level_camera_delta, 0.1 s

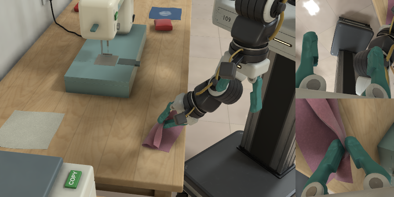R 60 568 693, -68 70 21, -67 -71 21, 2. L 192 383 553, 0 100 0, -62 0 79, 72. Camera 609, 2 58 81, 100 -3 0

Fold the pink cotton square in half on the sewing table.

R502501500498500494528 L500500500500500500500
